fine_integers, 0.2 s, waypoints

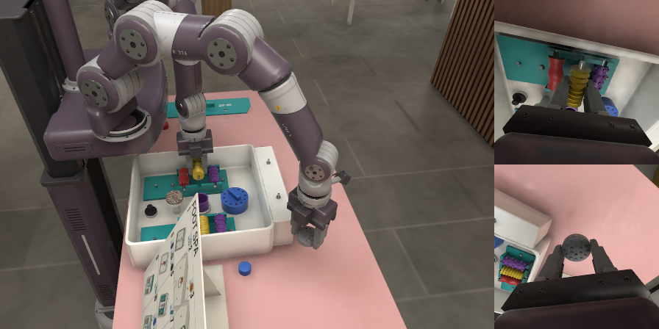R 456 -395 917, 0 1 -100, 64 -77 -1, 51. L 215 -74 864, 0 0 -100, 100 2 0, 30. Base. Camera 244 -954 1637, 10 75 -66, 99 -13 0
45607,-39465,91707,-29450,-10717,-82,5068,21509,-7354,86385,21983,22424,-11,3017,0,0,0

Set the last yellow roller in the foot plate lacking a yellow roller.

45645,-39515,91668,-29458,-10688,-83,4068,21506,-7319,86117,21992,22434,-14,2626,-1,-33,1
